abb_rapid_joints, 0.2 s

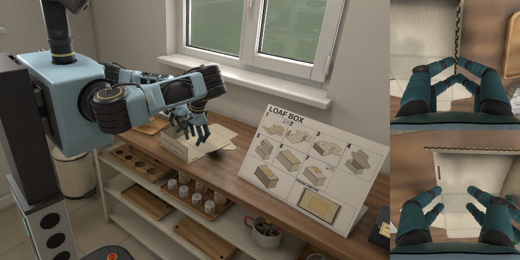R joints 98 15 -122 79 106 -60 -35, 513 -53 74, 0 6 -100, -5 100 6, 45, tips 19 -31 131, 19 30 132, -19 30 131, -19 -30 131. L joints 67 19 -77 69 68 -87 -38, 541 88 50, -1 0 -100, -5 100 0, 1, tips 19 9 127, 19 -8 128, -19 -1 123, -19 9 128. Torso joints 704. Base. Camera -220 -857 718, 59 65 -48, 75 -66 2
T_ROB_R: MoveAbsJ [98.4,15.2,-121.7,79.2,106.4,-60.1,-35.3], vmax, fine, tool0;
T_ROB_R: g_MoveTo 45.0;
T_ROB_R: Set_thumb [18.8,-31.2,131.5];
T_ROB_R: Set_index [18.6,30.0,131.6];
T_ROB_R: Set_middle [-18.6,30.4,130.8];
T_ROB_R: Set_ring [-18.6,-30.4,131.1];
T_ROB_L: MoveAbsJ [66.5,18.7,-76.9,69.3,67.6,-86.8,-38.4], vmax, fine, tool0;
T_ROB_L: g_MoveTo 1.4;
T_ROB_L: Set_thumb [19.0,9.5,126.8];
T_ROB_L: Set_index [18.6,-8.1,127.6];
T_ROB_L: Set_middle [-18.6,-1.1,123.4];
T_ROB_L: Set_ring [-18.6,9.4,128.4];
Set_torso [703.7];
Set_base [0.0,0.0,0.0];

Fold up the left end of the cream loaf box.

T_ROB_R: MoveAbsJ [97.1,24.4,-117.0,75.4,111.6,-60.8,-49.3], vmax, fine, tool0;
T_ROB_R: g_MoveTo 49.5;
T_ROB_R: Set_thumb [18.7,-31.7,131.4];
T_ROB_R: Set_index [18.6,33.3,130.9];
T_ROB_R: Set_middle [-18.6,32.5,130.8];
T_ROB_R: Set_ring [-18.6,-32.9,131.1];
T_ROB_L: MoveAbsJ [68.9,20.6,-75.3,76.0,68.6,-91.4,-34.5], vmax, fine, tool0;
T_ROB_L: g_MoveTo 17.5;
T_ROB_L: Set_thumb [19.0,19.5,129.8];
T_ROB_L: Set_index [18.6,-19.1,129.6];
T_ROB_L: Set_middle [-18.6,-14.1,128.4];
T_ROB_L: Set_ring [-18.6,17.4,130.4];
Set_base [-0.2,-0.1,0.0];
